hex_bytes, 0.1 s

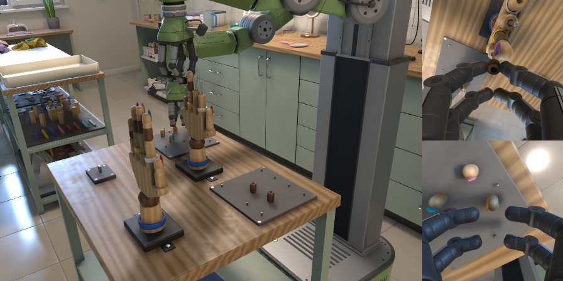R -124 448 1158, 0 100 0, 1 0 100, 26, tips 18 -21 131, 18 21 131, -18 20 130, -18 -21 130. L -94 235 948, -1 100 2, -55 1 -83, 11, tips 18 15 146, 18 -13 147, -18 -6 144, -18 9 145. Base. Camera 1269, -2 40 91, 100 5 0

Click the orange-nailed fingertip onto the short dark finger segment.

8017FF85C800800800E048008138008007ED8008007ED80080081A80080380185E800800800FFF800800800800800800800800800800800800800800800
